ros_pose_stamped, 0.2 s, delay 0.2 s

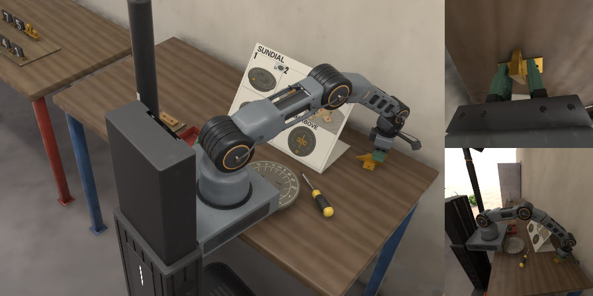R 641 -119 885, 0 0 -100, -89 -46 0, 26. Base. Camera -546 -695 1982, 48 56 -67, 78 -63 3
pose: {position: {x: 0.6408, y: -0.1192, z: 0.8854}, orientation: {x: -0.854, y: 0.520, z: -0.002, w: 0.001}}
gripper: {position: 0.0259}
base: {forward: 0.0000, left: 0.0000, turn_left: 0.000}

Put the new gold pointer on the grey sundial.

pose: {position: {x: 0.6405, y: -0.1160, z: 0.8688}, orientation: {x: -0.852, y: 0.523, z: -0.002, w: 0.001}}
base: {forward: 0.0002, left: 0.0000, turn_left: 0.000}
